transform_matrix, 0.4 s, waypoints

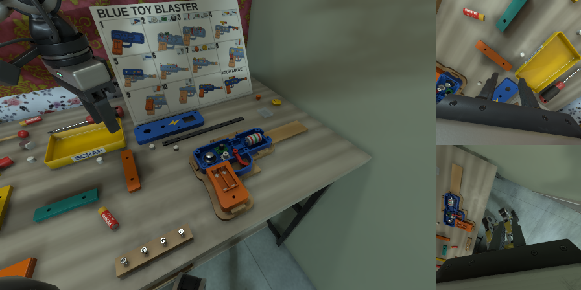R 322 -269 287, 0 0 -100, -26 -97 0, 15. L 355 303 110, 0 0 -100, 39 92 0, 44. Base. Head 12 45. Camera 119 17 332, 69 15 -71, 21 -98 0
right matrix: 0.965 -0.261 -0.001 0.322 -0.261 -0.965 0.000 -0.269 -0.001 0.000 -1.000 0.287; gripper: 0.015
left matrix: -0.920 0.393 0.003 0.355 0.393 0.920 -0.001 0.303 -0.003 0.000 -1.000 0.110; gripper: 0.044
base: 0.000 0.000 0.000
head: 0.211 0.785

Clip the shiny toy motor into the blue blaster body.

right matrix: 0.965 -0.261 -0.001 0.322 -0.261 -0.965 -0.001 -0.269 0.000 0.001 -1.000 0.287
left matrix: -0.992 0.129 0.001 0.337 0.129 0.992 -0.001 0.465 -0.002 -0.001 -1.000 0.100
